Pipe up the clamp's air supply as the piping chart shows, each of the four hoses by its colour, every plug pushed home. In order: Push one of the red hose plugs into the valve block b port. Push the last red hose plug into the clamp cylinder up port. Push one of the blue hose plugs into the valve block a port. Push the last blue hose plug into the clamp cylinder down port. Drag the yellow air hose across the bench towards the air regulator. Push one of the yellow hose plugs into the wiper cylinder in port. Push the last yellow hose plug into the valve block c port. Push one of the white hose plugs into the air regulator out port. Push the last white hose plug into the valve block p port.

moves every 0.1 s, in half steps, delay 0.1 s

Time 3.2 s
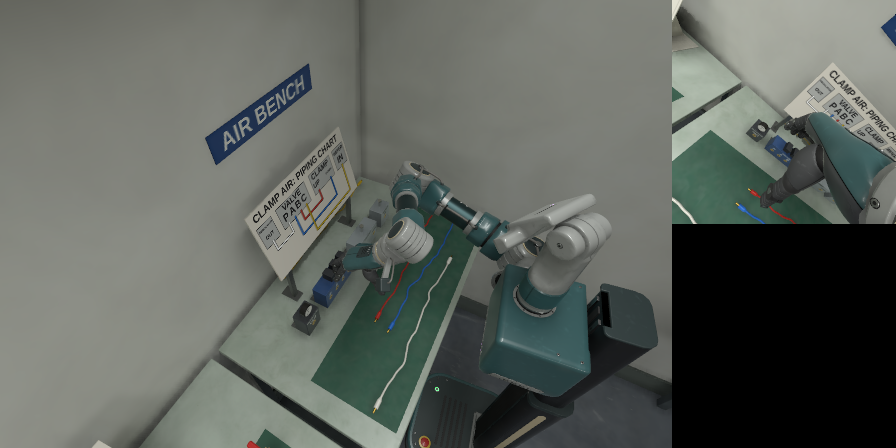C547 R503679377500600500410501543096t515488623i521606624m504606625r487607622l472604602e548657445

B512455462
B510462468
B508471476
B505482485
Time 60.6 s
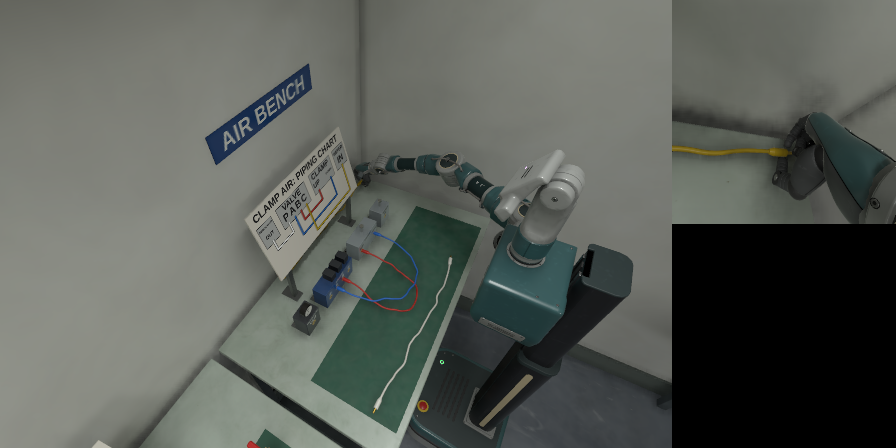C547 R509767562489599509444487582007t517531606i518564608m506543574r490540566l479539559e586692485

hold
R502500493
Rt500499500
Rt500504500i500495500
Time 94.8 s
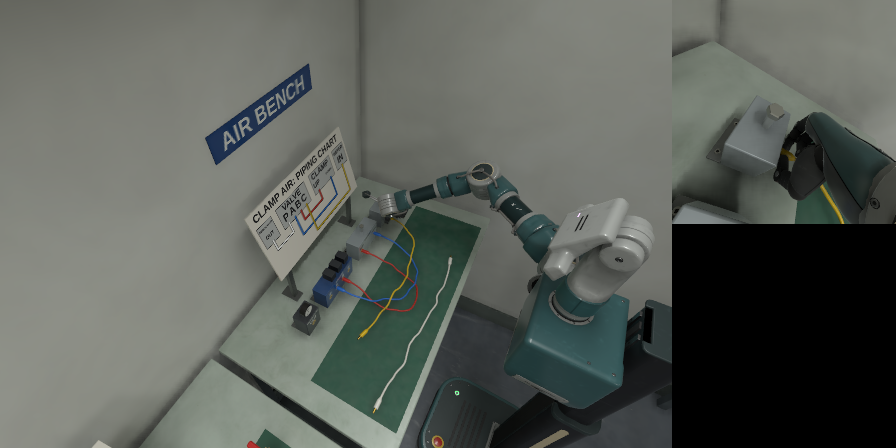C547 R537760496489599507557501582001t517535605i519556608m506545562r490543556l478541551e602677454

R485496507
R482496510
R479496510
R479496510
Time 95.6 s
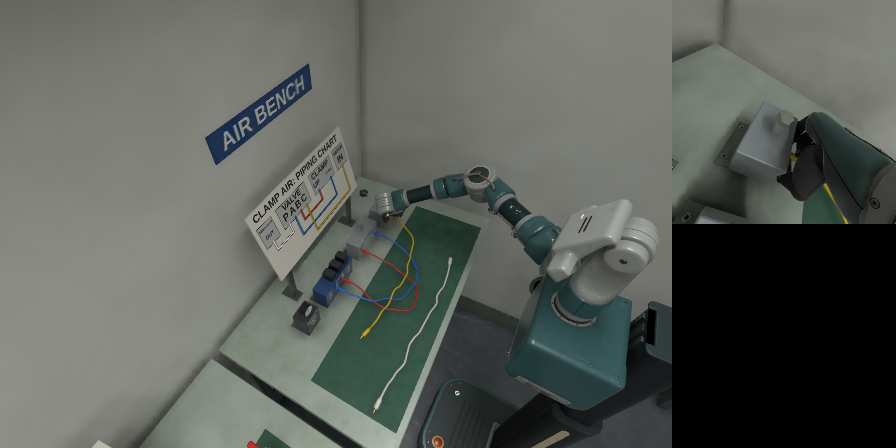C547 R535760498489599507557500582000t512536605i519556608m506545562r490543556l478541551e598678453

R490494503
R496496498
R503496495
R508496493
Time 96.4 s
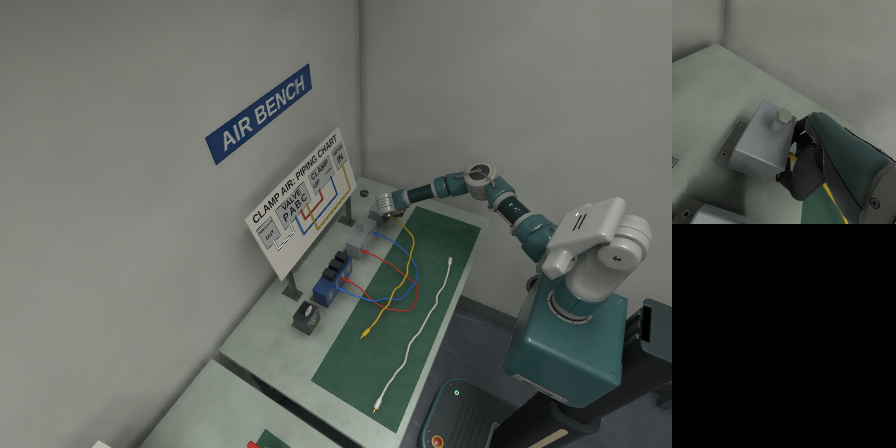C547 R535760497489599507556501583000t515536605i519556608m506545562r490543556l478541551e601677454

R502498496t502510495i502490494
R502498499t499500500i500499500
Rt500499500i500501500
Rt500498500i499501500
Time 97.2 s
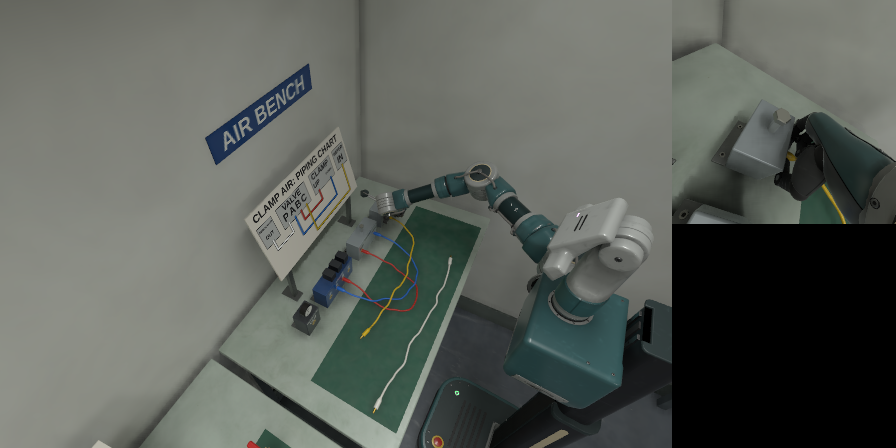C547 R536759496489599507556501583007t515531605i519560608m506545562r490543556l478541551e601676454

R499462443t501495501i499507500m500499505r500498503l500499502e506470500
R488460413500498500500t502497501m500498507r500497504l500498505e496472498
R479468392502488499500i499504500m500499508r500499505l500499504e495478497
R476478386500476500500m500500506r500499503e492484497
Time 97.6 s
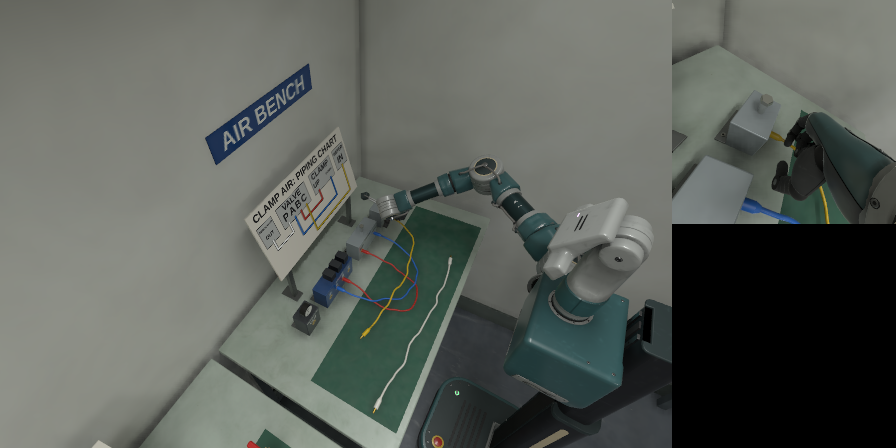C547 R534751481489599507554500584013t516527606i518567608m506543569r490541560l478540555e602671454

R475490385500468500500m500500505r500500502l500500502e488488495
R473492389498464501500r500500502e484490493
R474496390500462500500r500500502
R474496393500458500500r500500502l501500502
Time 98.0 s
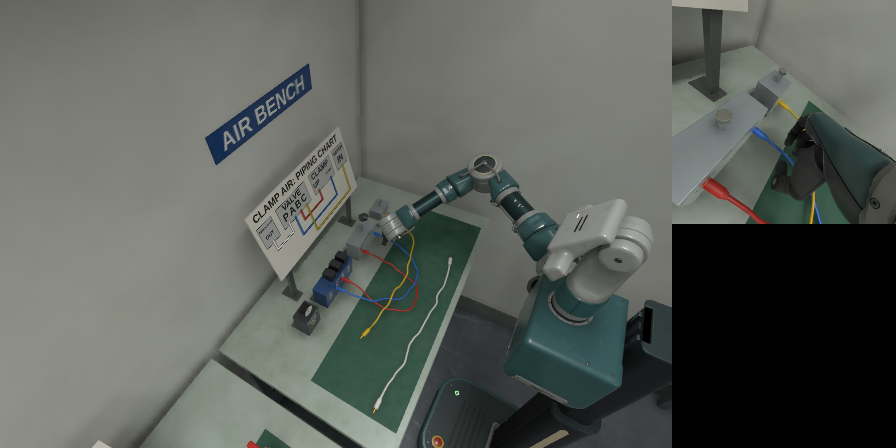C547 R529750457487599504531500595013t517527606i517567608m506543574r490541563l478540557e599668453

R474498396498456501500r500500502
R474500399498456501500r500500502
R474502399498456501500r500500502l500499501
R472504400500456500500
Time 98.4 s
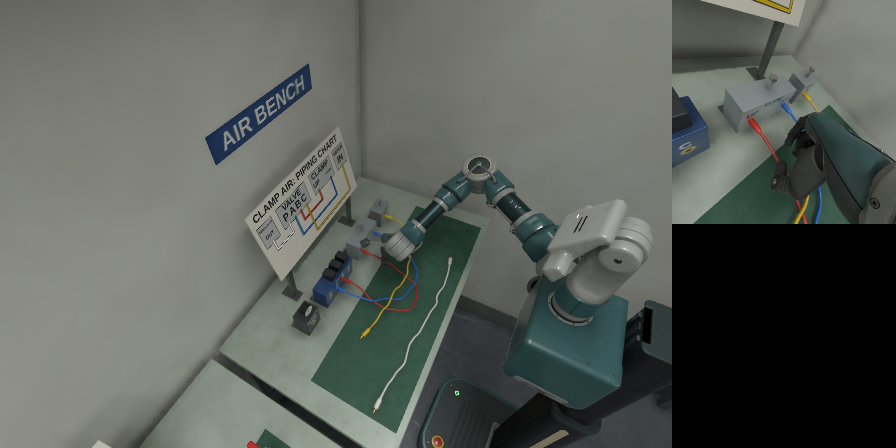C547 R523750436486599500499500600013t517527606i517567608m506543574r490540565l479539559e593667451

R474504401500456500500
R474504401498456501500e462496480
R475504400498456501500
R474506399498456501500
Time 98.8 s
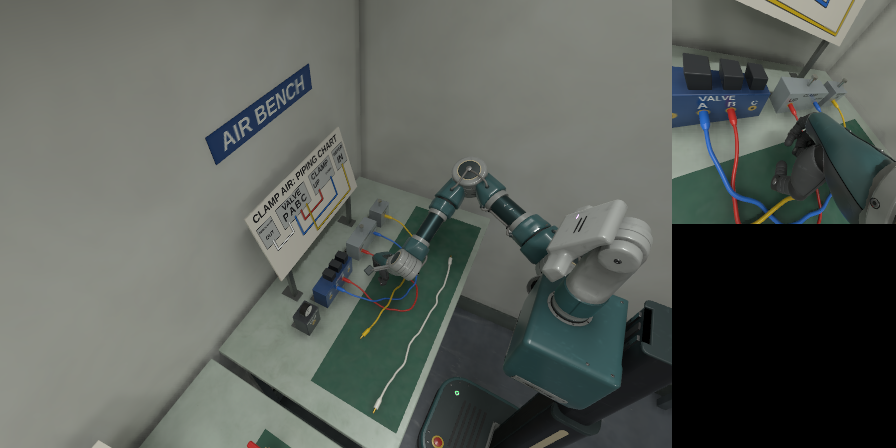C547 R517751415486599495468500595013t517527606i517567608m506543574r490541566l479539559e585667446

R473510394498458501500
R473512394501460502500
R471518393501460502500
R471522396498464501500
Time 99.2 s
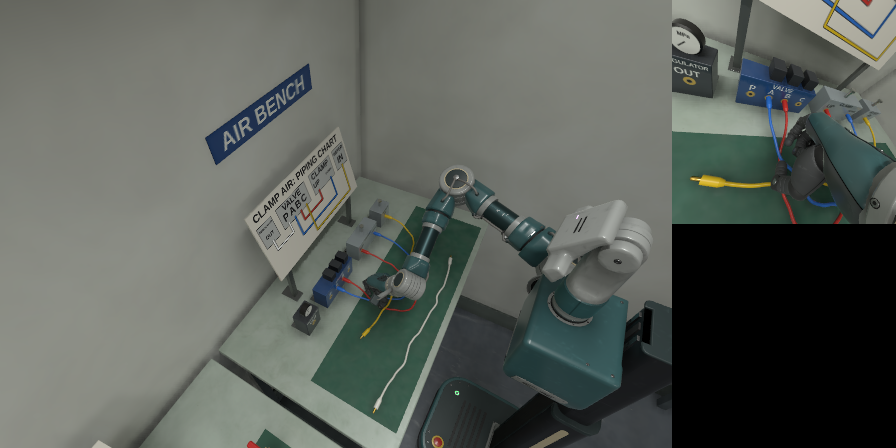C547 R512754393488599492441500581013t517527606i517567608m506543574r490541566l479539559e573669438

R473528404498472501500
R479534420500478500500
R487534448e467522468
R492528475498496501500
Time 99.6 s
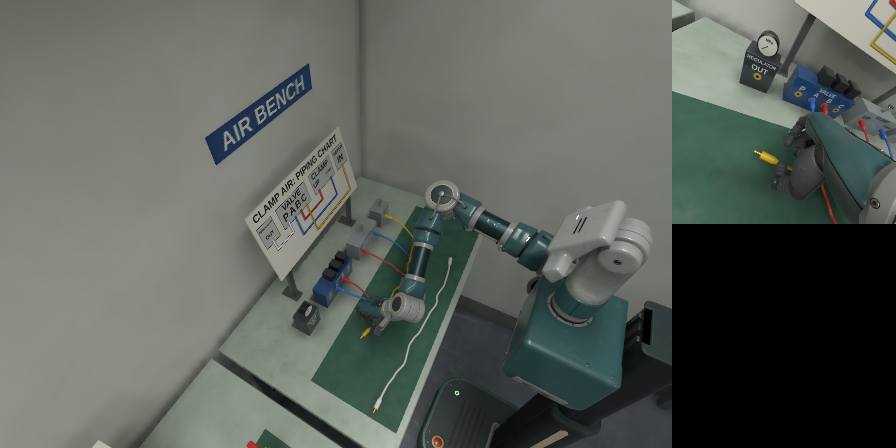C547 R507761377490599489429500570013t517527606i517567608m506543574r490541566l479539559e564675430

R498516491
hold
hold
hold
R499508498500502500500
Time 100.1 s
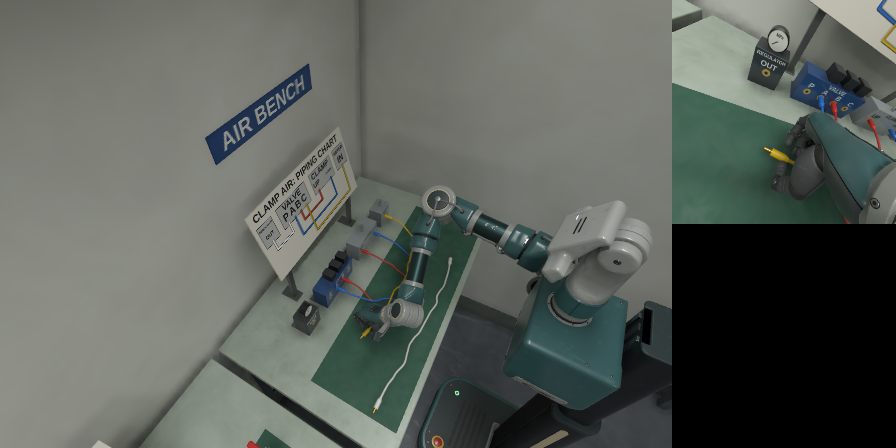C547 R507763376489599489428500570013t517527606i517567608m506543574r490541566l479539559e563676429

R497516500
R497522503500504500500
R498524501t501503500i501497500
R499522498t501505500i501495500
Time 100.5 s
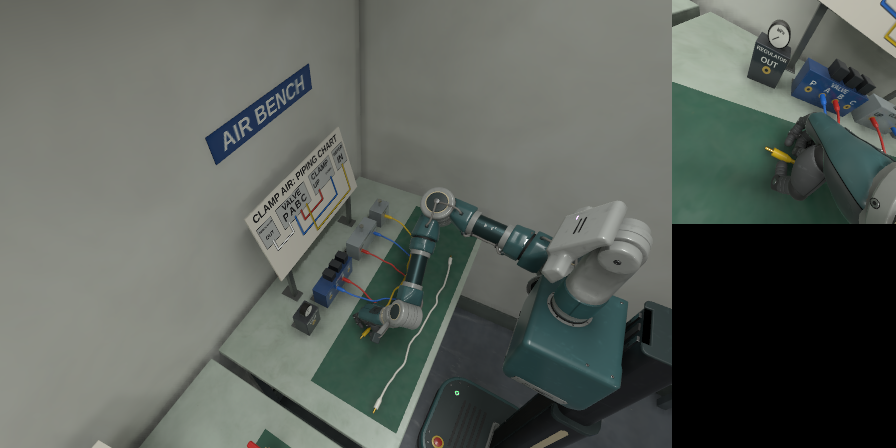C547 R506766377489599489430500571013t517527606i517567608m506543574r490541566l479539559e562679428

R500514497
Rt500503500i500495500
Ri500495500
Rt500502500i500495500
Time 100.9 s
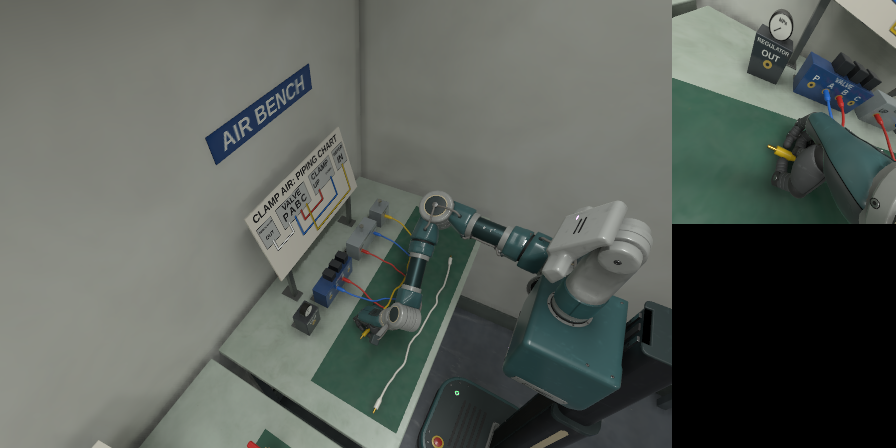C547 R506768376489599489430500571005t518532606i518561608m506543574r490541566l479539559e562680428

Rt500502500i501495500
Rt500500501i500500501
R500502497t500506497i501494497m500500499r500500499l500501499
Rt501514493i502487492m500500497r500500497l501500497
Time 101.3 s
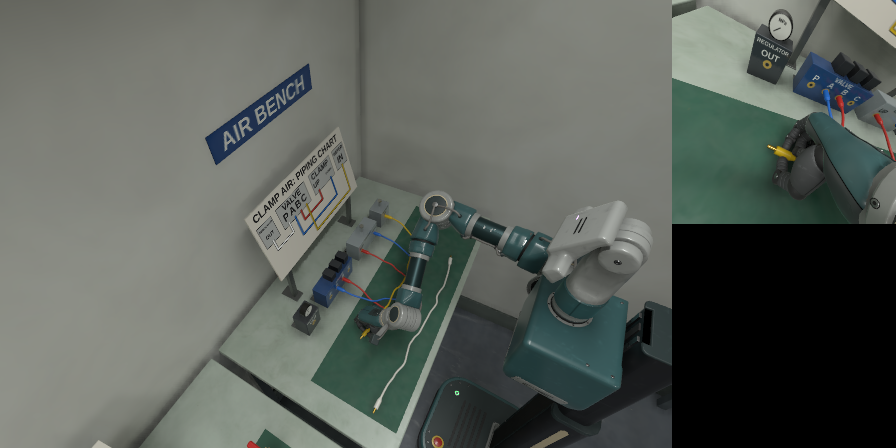C547 R506768377489599489430500571003t518533606i519557608m506543574r490541566l479539559e562680428

Rt502519489i504483488l501500497
Rm500500497r500500497l501501497
Rt503519490i501482489m500500497r500500497l501500498
Rt504517491i503484490m500500497l500500498
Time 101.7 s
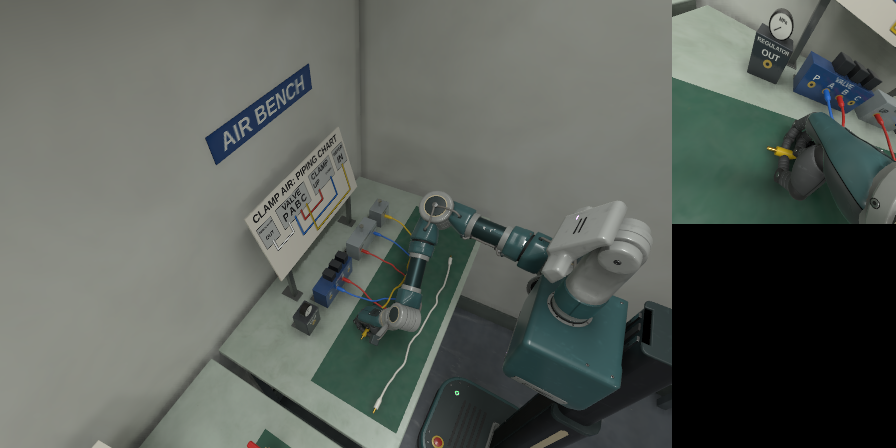C547 R506769376489599489430500571000t517535605i519556606m507544570r490540562l479540556e562680428

Rt503513494i502488494m500500497r500500497l500500498
Ri502487493m500500497l500500498
Rt502511495i501489494m500500497r500501497l500501498
Rt502513493i501487492m500500497r500501497l500501498
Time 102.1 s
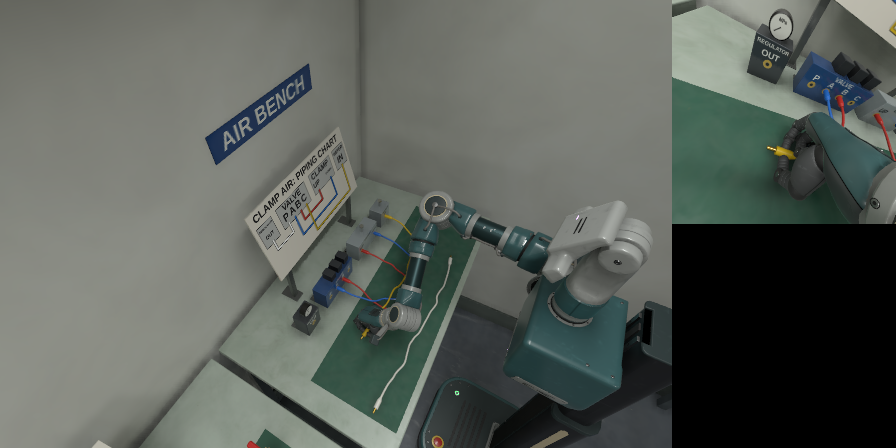C547 R506769376489599489430500571000t517535606i521556607m507544566r490540559l479540553e562680428

Rt503515492i499485491m500500497
Rt503511495i496489493m500501498r500501498l500501499
Rl500501499
Rt503513493i501487492m500501499r499501499
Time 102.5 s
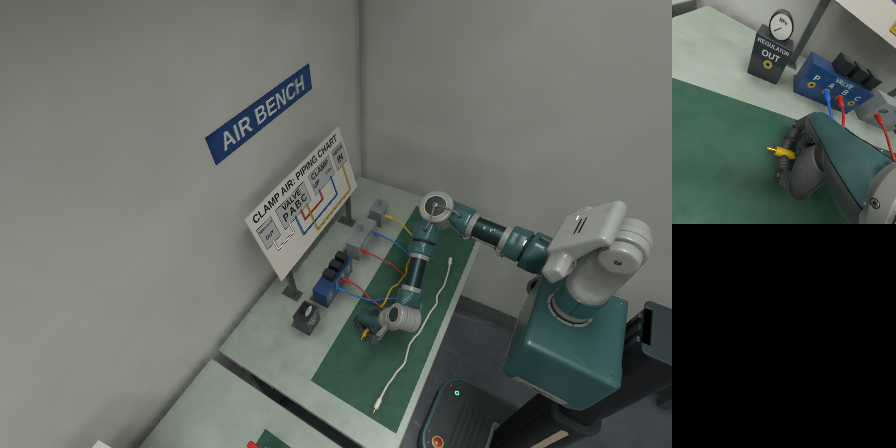C547 R506769376489599489430500571000t517535606i521556607m507544563r490542556l479541551e562680428

Rt504515491i500485490r499501499
Rt504517490i501483489
Rt503519489i503482488r500501500
Rt502517491i503484490
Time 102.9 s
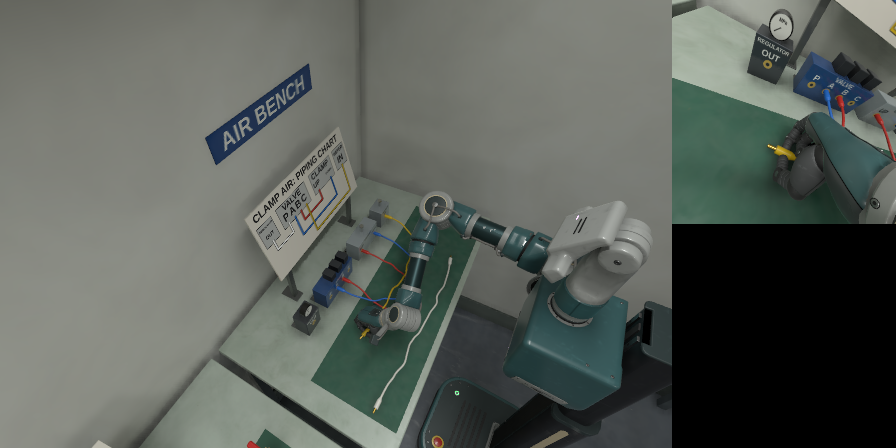C547 R506769376489599489430500571001t519535605i519556607m507545562r490543556l478542551e562680428

R502498499t502519489i504482488
R501486502
R501470504500504500500t502517490i503483489
R505452522500516500500t502513494i502487493r500501499
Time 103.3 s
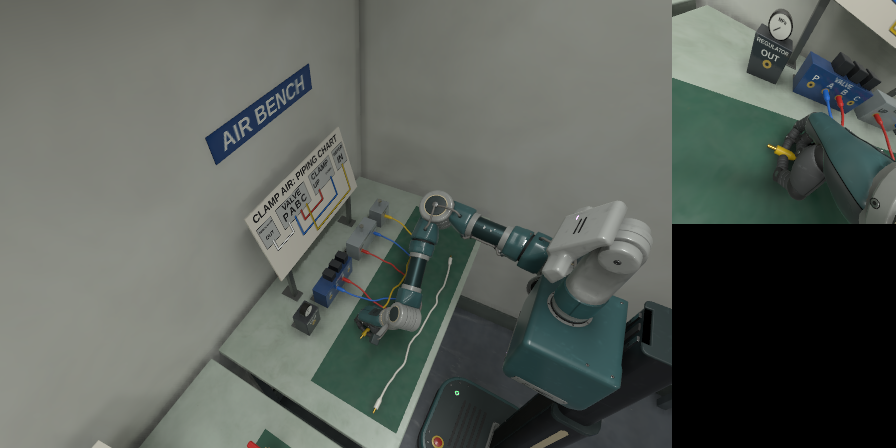C547 R506767377489599489430501572000t518535605i519556607m507545562r490543556l478542551e563678429

R508446540497528500500t502508497i502491496m500501499l500501499
R510456552493538498500i501491495
R510470555493546498500
R510482555495550497500m500499501l500500501
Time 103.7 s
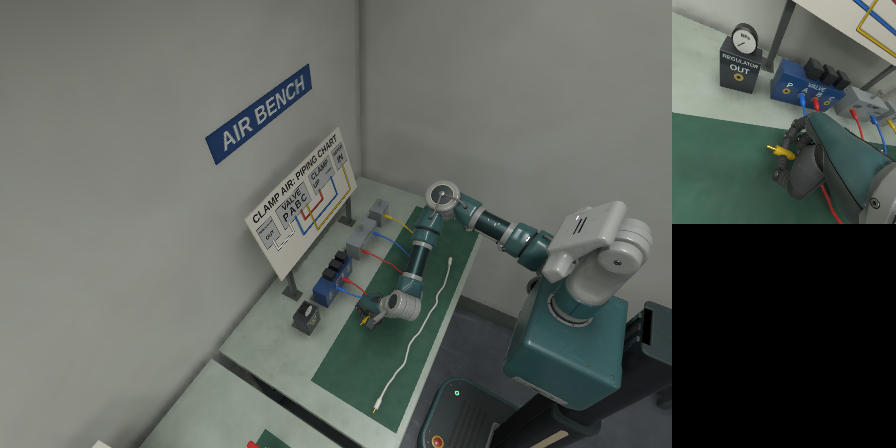C547 R508757386487598488448504585002t519534606i519556608m507546561r490544555l478543550e568674434

R509488550495550497500t501511494i502489493
R510492549493548498500t501509496i502491495
R510492549493548498500
R509494550493550498500r500499500
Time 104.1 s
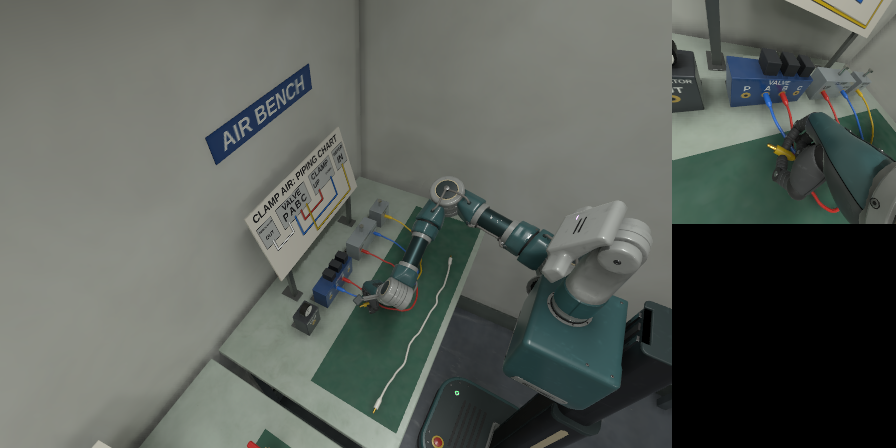C547 R509755397484598488481509598001t519534606i520556608m507545562r490544555l478542551e571675437

R508498549492550497500
R505500549493550495500
R503500550495550497500
R502504551493548498500
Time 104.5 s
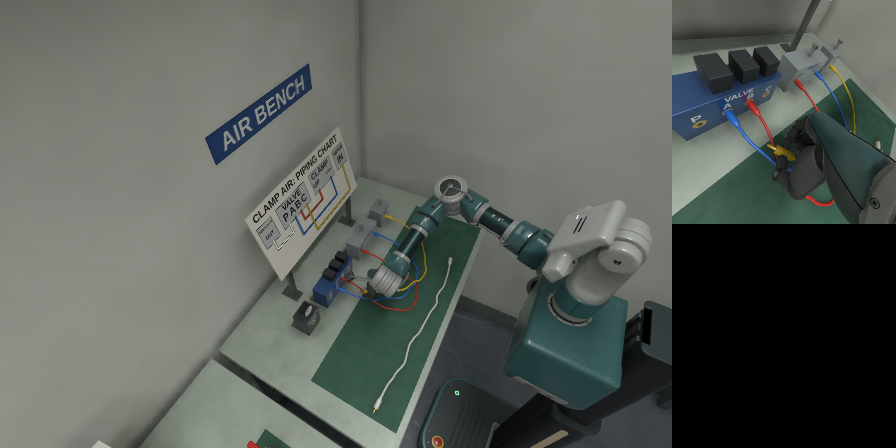C547 R511754408482598489518514597001t519534606i520556608m507545562r490543555l478542551e573677439

R499510554493546498500
R490516553496544498500
R482520550496538498500
R473520539497524500500
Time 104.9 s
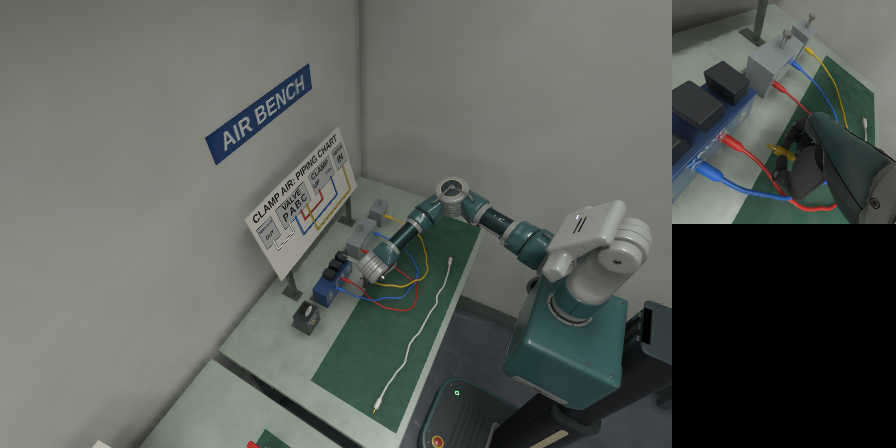C547 R509757420480598491549518585001t519534606i520556608m507545562r490543555l478542551e574681440

R468514530500510500500
R472508516500504500500
R482504510
R491500502
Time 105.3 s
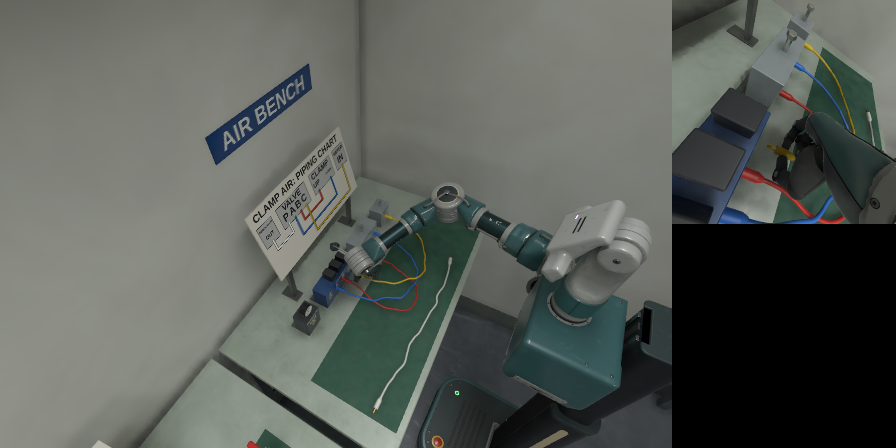C547 R503760426480598491556519581001t519534606i520556608m507545562r490543555l478542551e571683437

hold
R500498497
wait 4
R499498498
hold
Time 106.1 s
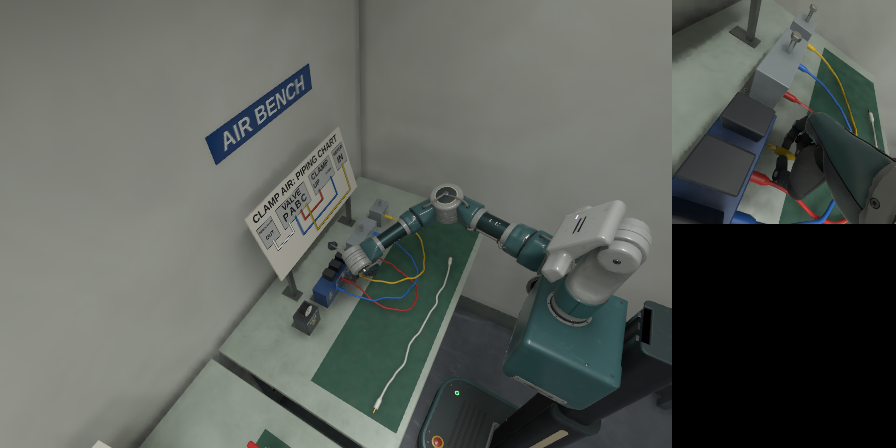C547 R503760427480597491556519581001t519534606i520556608m507545562r490543555l478542551e571683437

R497498500
hold
hold
hold
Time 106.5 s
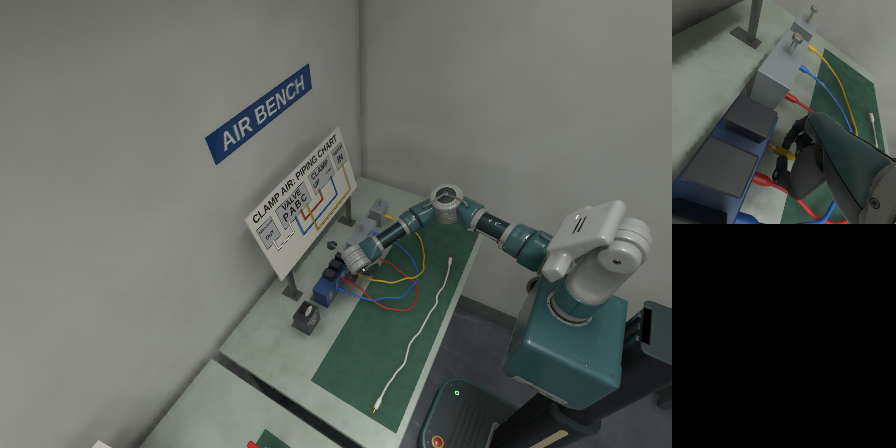C547 R502760427480597491556519581001t519534606i520556608m507545562r490543555l478542551e571683437

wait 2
R497498500
R493498501
R490498501
R493498501
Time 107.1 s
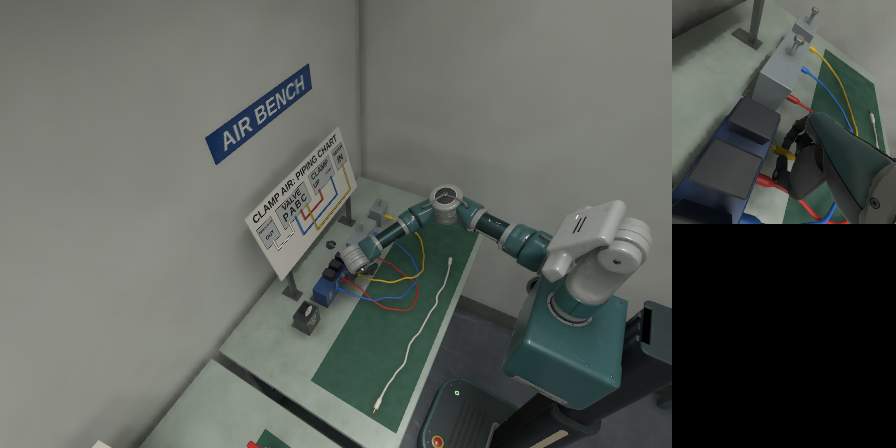C547 R501760428480597491556519581001t519534606i520556608m507545562r490543555l478542551e570683436

R494498502
R493498504
R491500502
R491500502
